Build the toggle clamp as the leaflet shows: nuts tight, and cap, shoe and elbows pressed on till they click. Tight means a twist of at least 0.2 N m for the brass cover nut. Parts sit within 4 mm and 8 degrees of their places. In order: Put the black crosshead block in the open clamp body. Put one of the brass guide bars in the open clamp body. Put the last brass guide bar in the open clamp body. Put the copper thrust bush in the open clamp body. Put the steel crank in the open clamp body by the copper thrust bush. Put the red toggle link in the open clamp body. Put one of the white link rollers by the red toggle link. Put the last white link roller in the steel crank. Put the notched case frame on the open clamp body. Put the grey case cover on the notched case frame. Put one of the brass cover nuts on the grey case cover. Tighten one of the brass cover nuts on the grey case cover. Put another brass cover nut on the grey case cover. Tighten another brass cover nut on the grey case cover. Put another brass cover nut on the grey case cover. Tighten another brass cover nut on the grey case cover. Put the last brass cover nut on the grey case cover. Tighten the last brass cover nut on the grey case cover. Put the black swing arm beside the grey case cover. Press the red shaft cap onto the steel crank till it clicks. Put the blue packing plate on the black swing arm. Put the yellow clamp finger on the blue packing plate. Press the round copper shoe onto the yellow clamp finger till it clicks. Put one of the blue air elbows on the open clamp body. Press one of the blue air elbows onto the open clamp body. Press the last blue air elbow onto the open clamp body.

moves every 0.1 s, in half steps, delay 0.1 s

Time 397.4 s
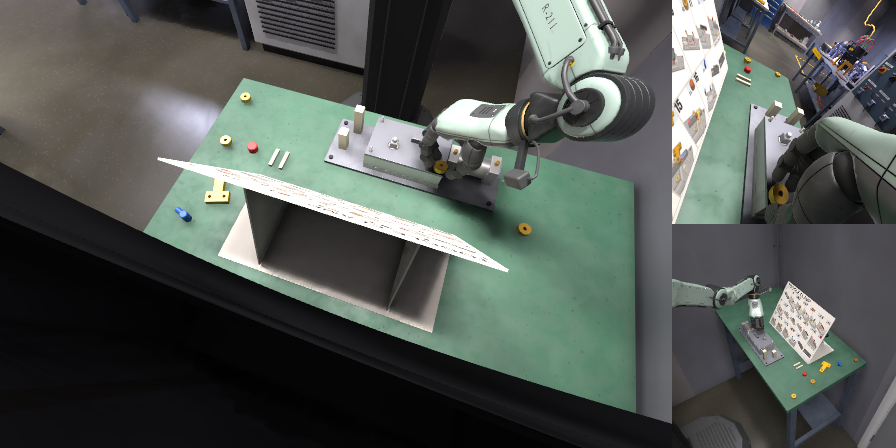C566 R550627335498600502432497573025t520534648i531579650m508578649r487548576e560544395

Rt500499500m501501500
R500500500500498500500
R500500500500484500500r500500501
R502500501500470500500
R500500503500464500500
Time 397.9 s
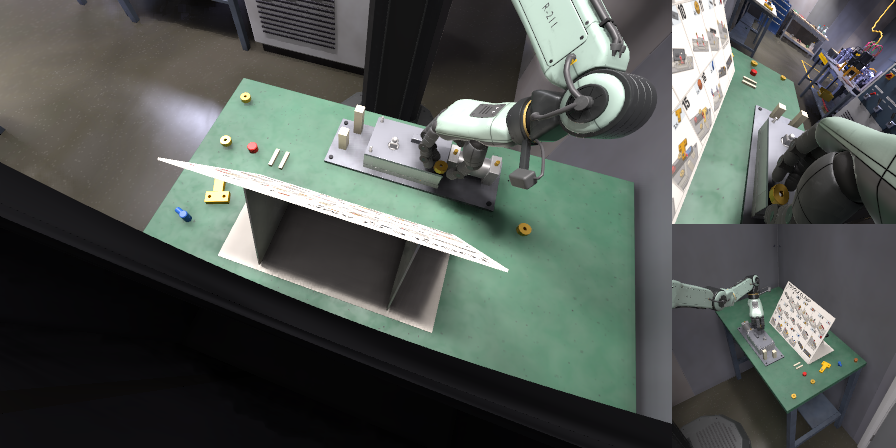C566 R550627334498600502428497570027t520533648i531579650m509579649r487548579e560546397

R500500503500462500500
R502500501499462502500
R500500500499464502500
R500502500500464500500
R502502501500464500500
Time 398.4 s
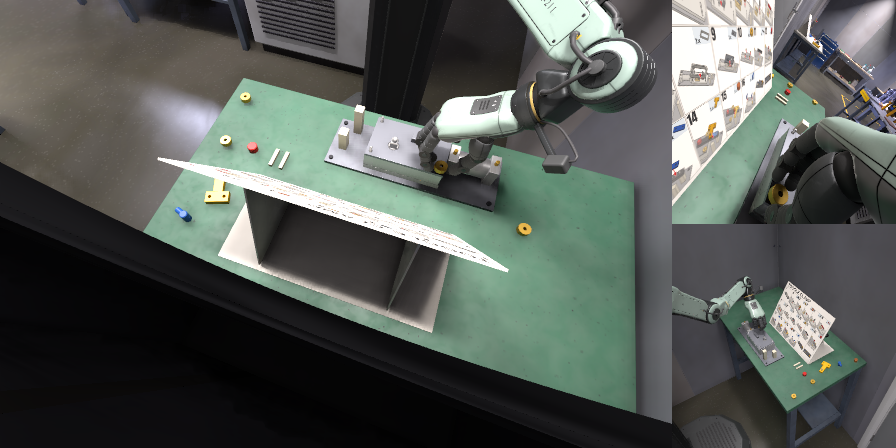C566 R551626335497600501408497540027t520533648i531579650m509579649r487548580e561558409

R500500503499462502500
R499500502497462500500
R499502502498464499500
R500502500500464500500
R500500500500464500500
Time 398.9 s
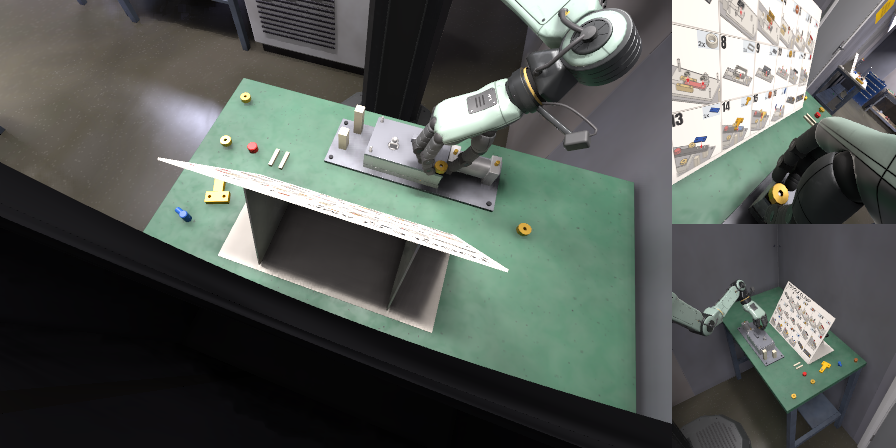C566 R551627335497600500400497502027t520533648i531579650m509579649r487548580e559566421

R500500503500464500500
R500500503499462502500
R500500500497462500500
R499500502498464499500
R499500502500464500500
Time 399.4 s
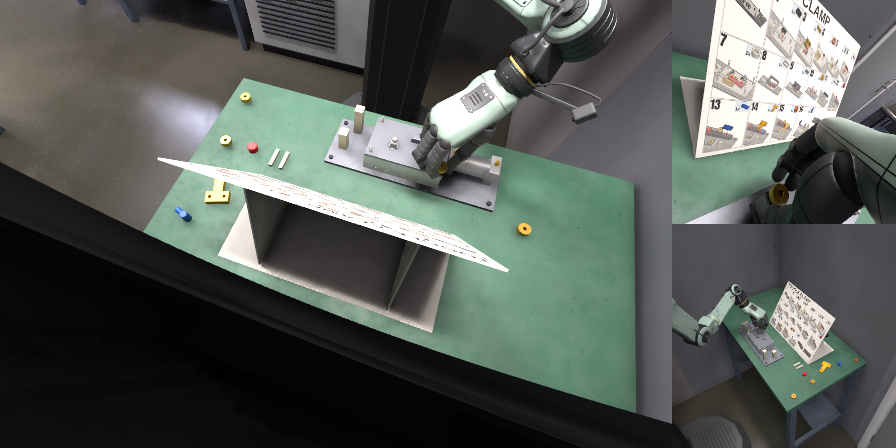C566 R552626336497600499406497466027t520533648i531579650m509579649r487548580e556573432

R500502500500464500500
R500500500498464499500
R499500502498464499500
R499500502500464500500
R497500500500462500500
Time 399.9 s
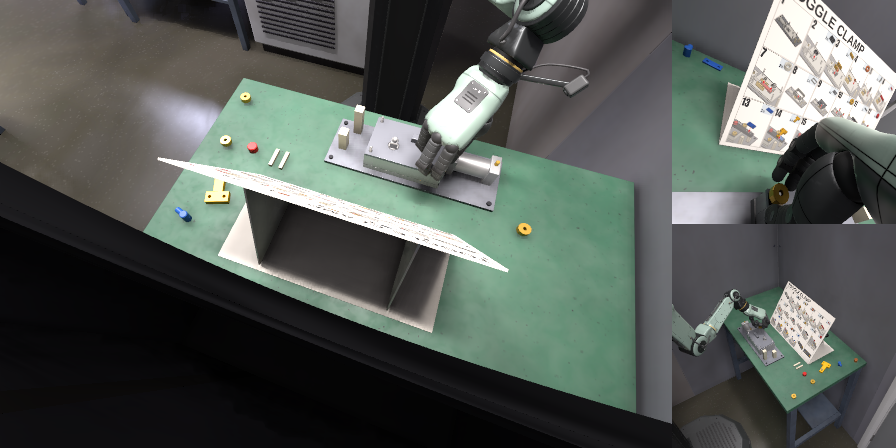C566 R552627336498600498424497435027t520533648i531579650m509579649r487548580e552577442

R497500500498462499500
R499502502498464499500
R500500500498464499500
R500500500500464500500
R500500500500464500500
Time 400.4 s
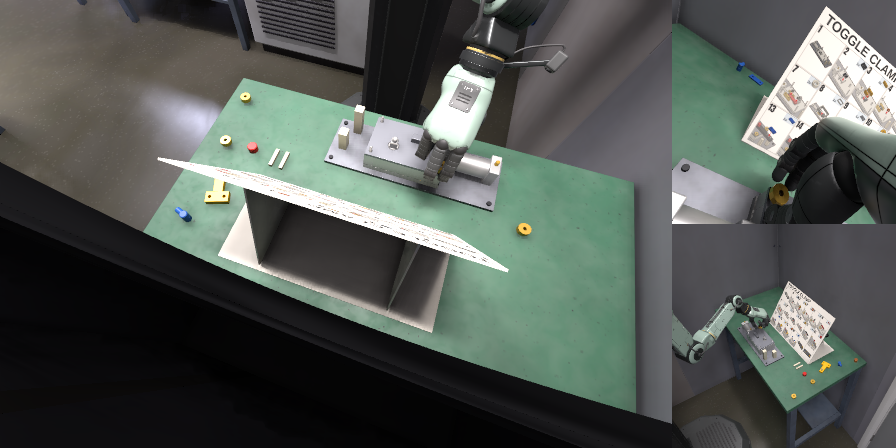C566 R551627336499600498449498414027t520533648i531579650m509579649r487548580e548579450

R500500500498462499500
R497500500498462499500
R497498500498464499500
R500500500500464500500
R500500500500464500500
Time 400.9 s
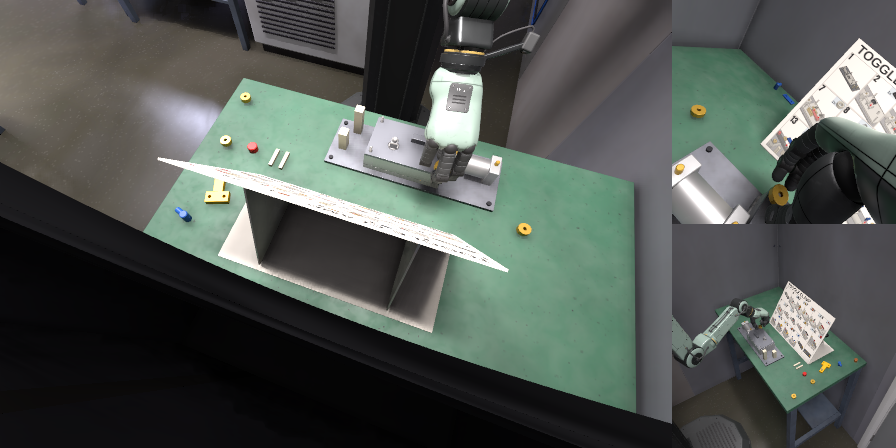C566 R551626337500600497483497402027t520533648i531579650m509579649r487548580e545580453

R498500499500464500500
R497500500500462500500
R499500502501462498500
R500500500500464497500
R498500499500464500500
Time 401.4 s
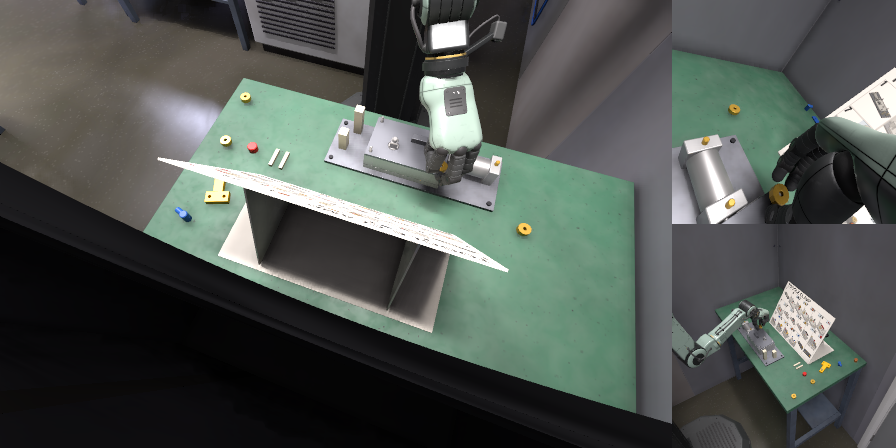C566 R551627337501600498519497402027t520533648i531579650m509579649r487548580e543579452

R497500500500464500500
R498500499501464498500
R500500500501462498500
R500500500500462500500
R498498499500464500500
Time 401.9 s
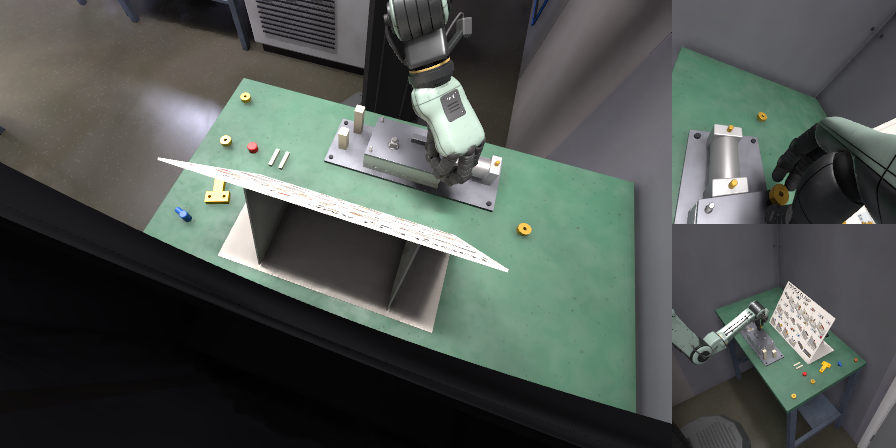C566 R550627337502600498556497417027t520533648i531579650m509579649r487548580e540578445

R498500499500464500500
R500500500501464498500
R500500500503464500500
R498500499502462501500
R500500500500462500500
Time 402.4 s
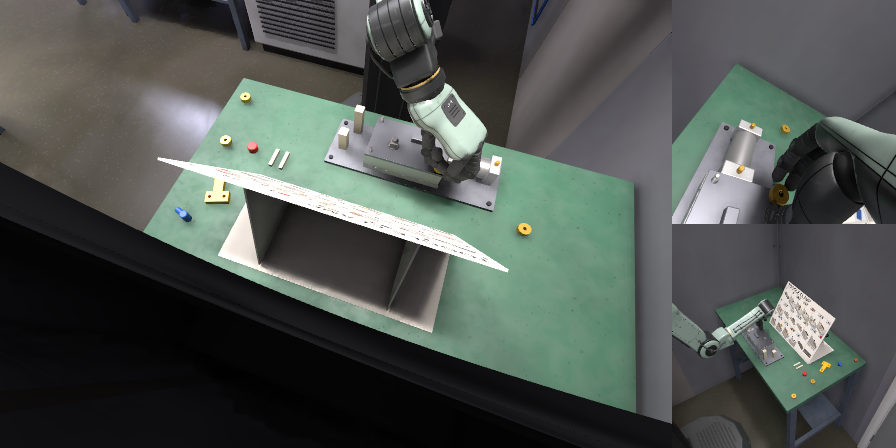C566 R550627337502600499581497442027t520533648i531579650m509579649r487548580e537575436

R500500500501464498500
R500500500501464498500
R498498499500464500500
R498498499500464500500
R500500497502464501500
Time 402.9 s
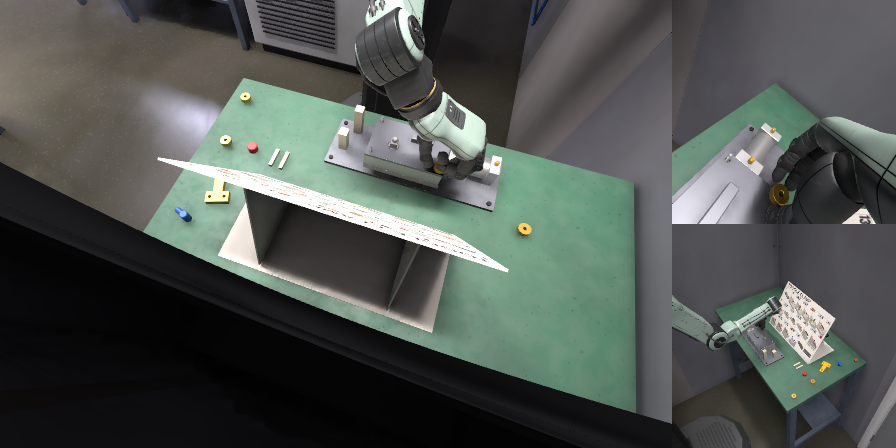C566 R549627337503600499597497474027t520533648i531579650m509579649r487548580e534569425

R500500500502462501500
R500498500500462500500
R500498500500464500500
R501500498500464500500
R501500498502464501500
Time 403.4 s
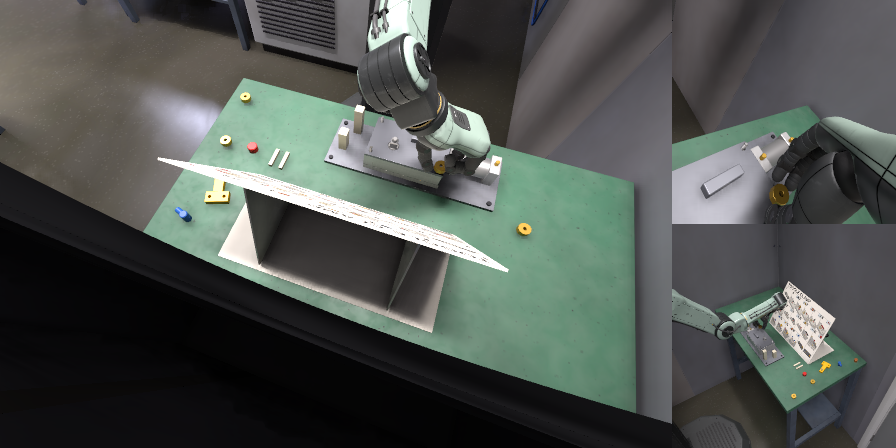C566 R549627336503600500599497510027t520533648i531579650m509579649r487548580e533562413

R500498500502464501500
R500498500500466500500
R500500500500478500500
hold
R500500500
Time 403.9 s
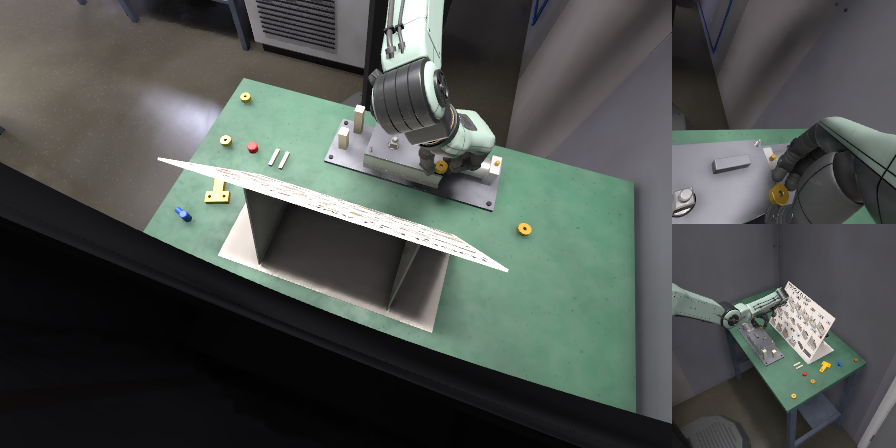C566 R549627336502600501593497537027t520533648i531579650m509579649r487548580e534553403

hold
R498498499500498500500
R500500500500484500500
R500500500500470500500
R501500498500464500500
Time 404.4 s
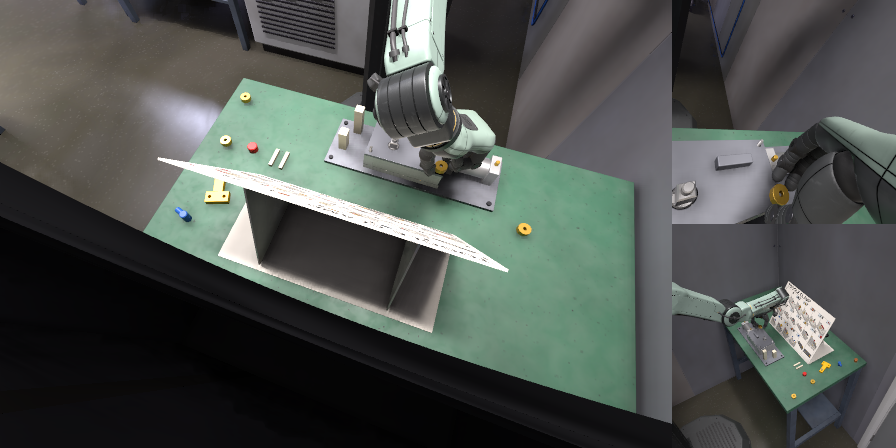C566 R549627336502600501591497542027t520533648i531579650m509579649r487548580e534551401

R501500498500464500500
R501498498502468501500
R501498498502470501500
R500498500500476500500
hold
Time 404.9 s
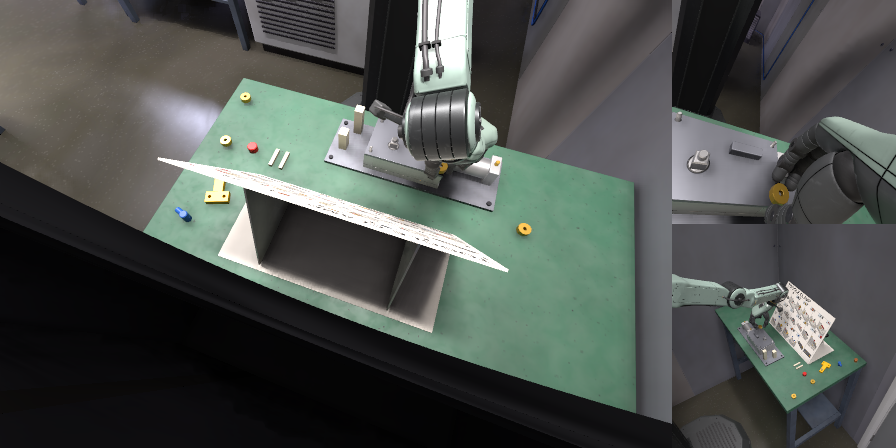C566 R549627335502600502571497571027t520533648i531579650m509579649r487548580e537536388

hold
hold
hold
hold
hold
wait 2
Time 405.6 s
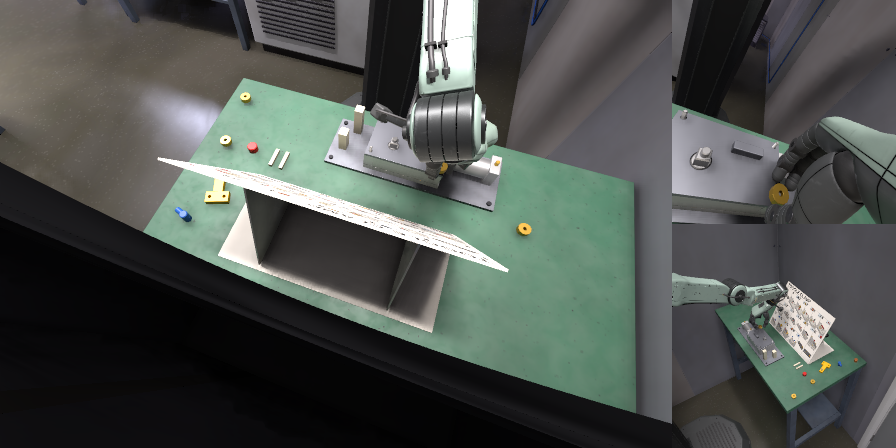C566 R549627335502600502569497572027t520533648i531579650m509579649r487548580e537533386

hold
Ri500499500
Rt500504500i500496500m500497500
Ri500495500m500496500
Rt500504500i500495500m500496500
Rt500504500i500495500m500496500
Ri499495500m500499500
Rt500506498i499497499m499497499r500500499
